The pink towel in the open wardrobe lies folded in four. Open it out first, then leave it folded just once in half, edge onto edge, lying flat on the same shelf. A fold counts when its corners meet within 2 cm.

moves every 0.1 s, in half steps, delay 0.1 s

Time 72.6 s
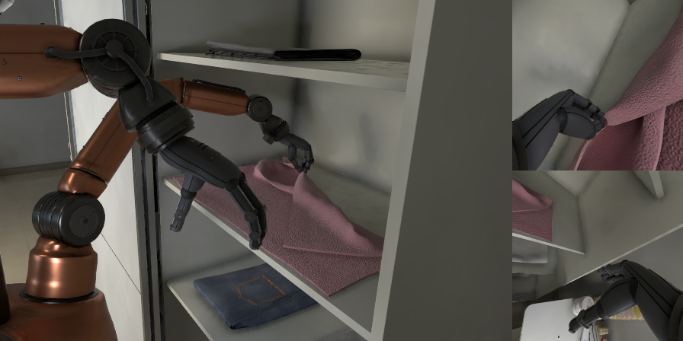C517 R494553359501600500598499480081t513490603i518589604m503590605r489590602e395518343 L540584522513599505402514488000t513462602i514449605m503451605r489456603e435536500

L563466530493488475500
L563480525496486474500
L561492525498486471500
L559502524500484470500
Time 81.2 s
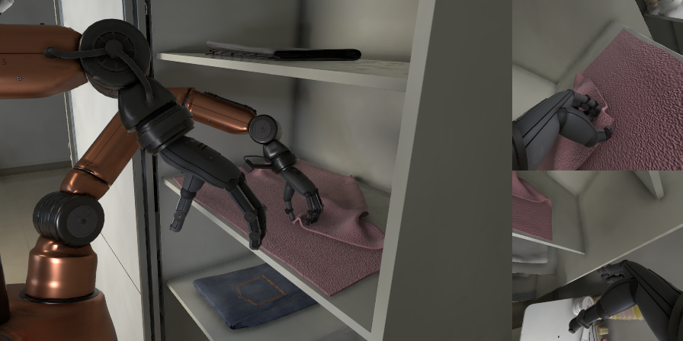C517 R494553359501600500598499480081t513490603i518589604m503590605r489590602e395518343 L532595461503600498420504560021t513473602i517441604m503437604r489438602e440538499

Lt501489496i500512497m500508499r500507500
Lt501489495i500512496m500508499r500507500
Lt501487494i499513496m501508499r500506500
Lt502486494i499514496m501508499r500505499
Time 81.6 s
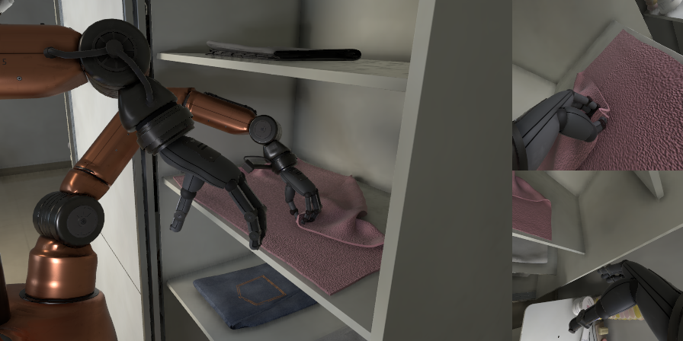C517 R494553359501600500598499480081t513490603i518589604m503590605r489590602e395518343 L532595461503600498420504560003t514462599i518448603m503445603r489444603e440538499

Lt502486493i499514495m500508498r500504499
Lt502484492i500515494m500509497r500505499
Lt502483492i500516494
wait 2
L502492501498502499500t502483491i500517494m500510497r501504500e499506508
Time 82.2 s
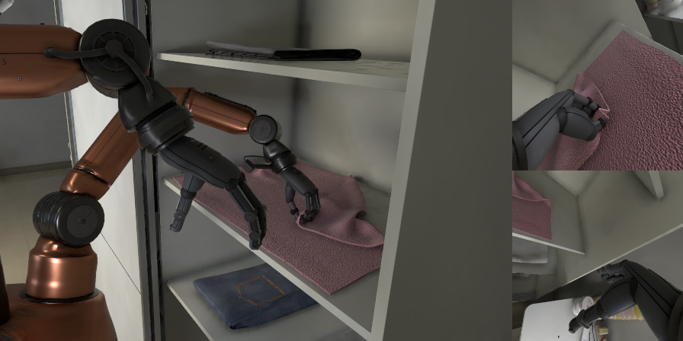C517 R494553359501600500598499480081t513490603i518589604m503590605r489590602e395518343 L532595461503600498420504560001t514462600i517448604m503447604r489449603e440538499

L506472501493502495500t502482491e496506509
L509458500492502492500i499517493e494502508
L512450498491502490500t501480489i498518492m501510496r500504499
L510460498492500492500
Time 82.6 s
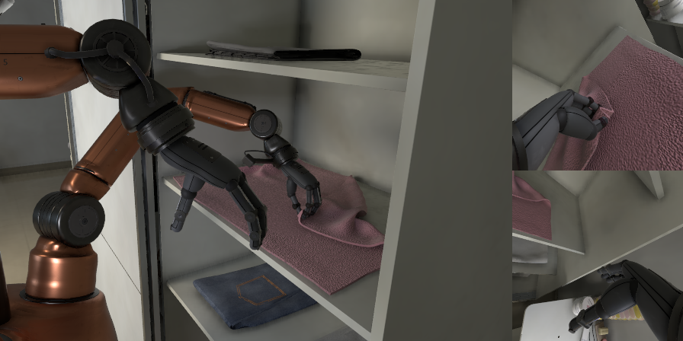C517 R494553360501600500598499480081t513490603i518589604m503590605r489590602e395518343 L533590461506600494421508561001t515462601i519449605m503449605r490451603e439539501

L504480500
L500494500
hold
hold
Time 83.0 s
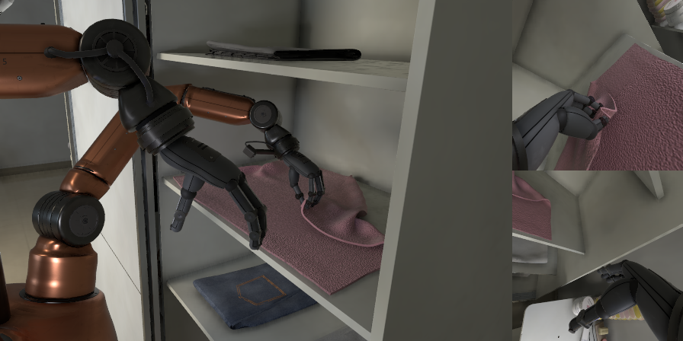C517 R494553359501600500598499480081t513490603i518589604m503590605r489590602e395518343 L534585460510599491422513561000t517462601i522449605m503449605r489452603e438539501

L528472497491492492500t500480489
L556442492480484485500
L569432491478480481500
L571436492480478480500
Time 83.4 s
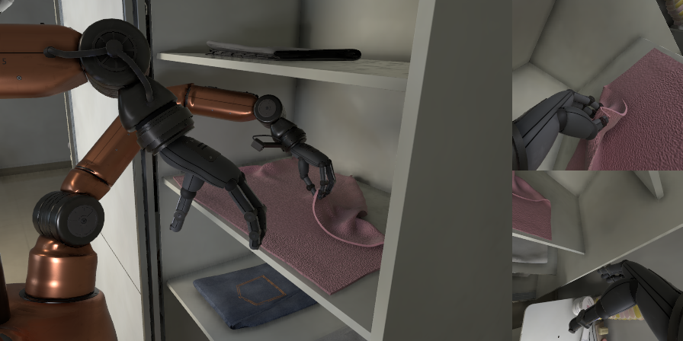C517 R494553360501600500598499480081t513490603i518589604m503590605r489590602e395518343 L542577459517597483419524553000t517462601i522449605m503449605r489452603e441540500

L574446491484478478500
L581458489489478476500
L588472488494478473500
L593482488497476472500
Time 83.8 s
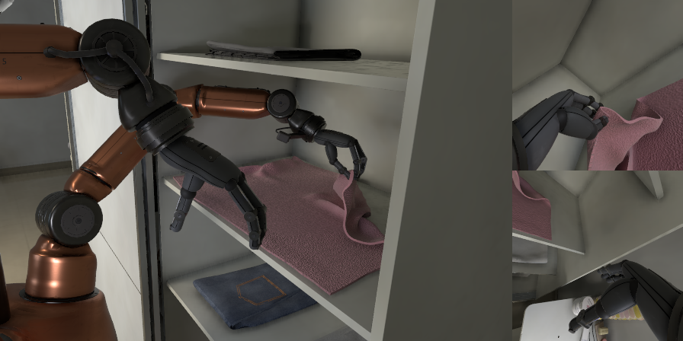C517 R494553360501600500598499480081t513490603i518589604m503590605r489590602e395518343 L560566457536590477417542537000t517462601i522449605m503449605r489452603e448542496

L594490489498476471500
L594496489499476471500
L590512493501474477500
L585526496503470484500
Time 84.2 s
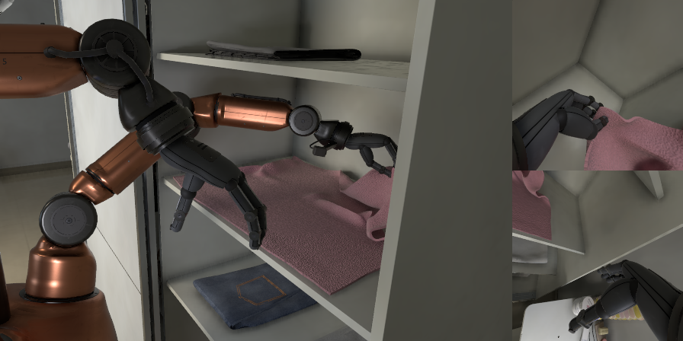C517 R494553360501600500598499480081t513490603i518589604m503590605r489590602e395518343 L581564455556581484422559521000t516462601i522449605m503449605r489452603e459545487

L581534500503468488500
L580538502502470490500
L571542503502476490500
L561550505501482492500
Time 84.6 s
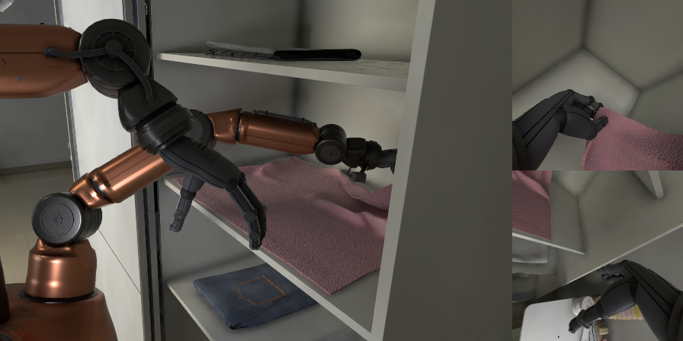C517 R494553359501600500598499480081t513490603i518589604m503590605r489590602e395518343 L598572456564576497424565506000t516462601i522449605m503449605r489452603e471550468

L547554507499488493500
L535560509496494494500
L529562508493498495500
L528562510495498496500
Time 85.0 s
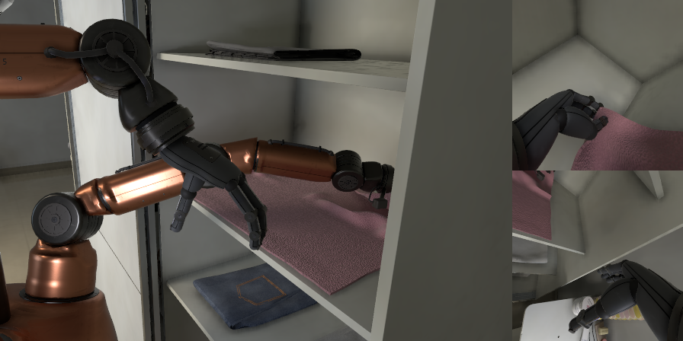C517 R494553359501600500598499480081t513490603i518589604m503590605r489590602e395518343 L607583457568573500427568500000t516462601i522449605m503449605r489452603e480564459

L520544509497498497500
L508520506
hold
hold
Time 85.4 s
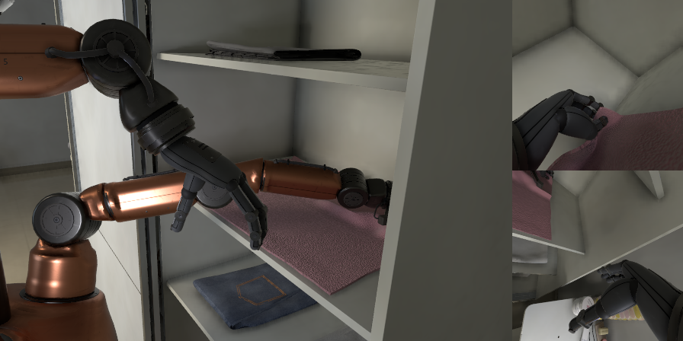C517 R494553359501600500598499480081t513490603i518589604m503590605r489590602e395518343 L611591458569572499428569497000t516462601i522449605m503449605r489452603e484576459

hold
hold
hold
hold
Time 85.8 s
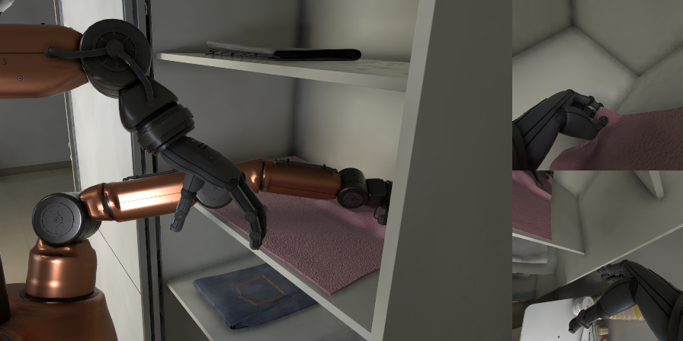C517 R494553360501600500598499480081t513490603i518589604m503590605r489590602e395518343 L611591458569572500428569497000t516462601i522449605m503449605r489452603e484576459

hold
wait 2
L502504501
L504510500
L504514500
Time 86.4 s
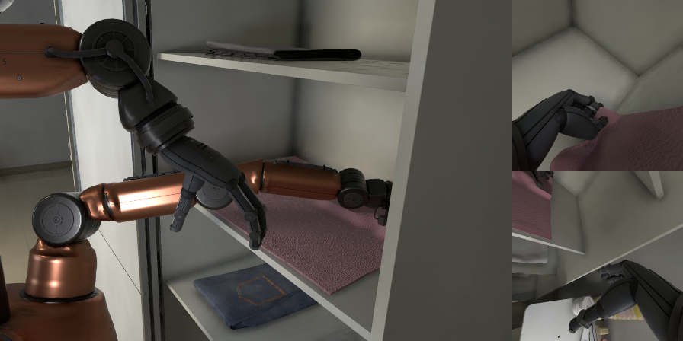C517 R494553359501600500598499480081t513490603i518589604m503590605r489590602e395518343 L611592458569572500428569497000t516462601i522449605m503449606r489452603e484577459

L504510500
L502506501
hold
L500500500
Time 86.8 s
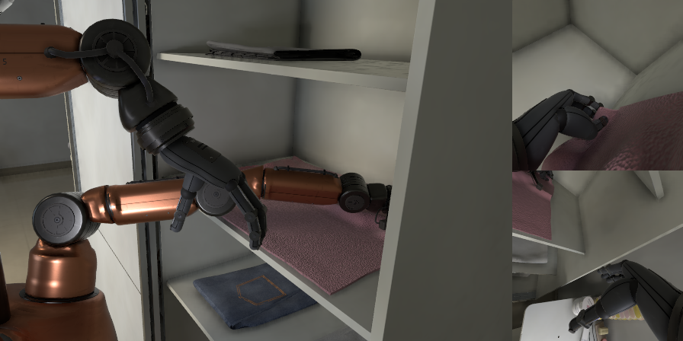C517 R494553359501600500598499480081t513490603i518589604m503590605r489590602e395518343 L612594458569572500428569497000t516462601i522449605m503449606r489452603e485582459

L499496497
L491476492501500503500
L480452487505498504500
L473436486506494507500
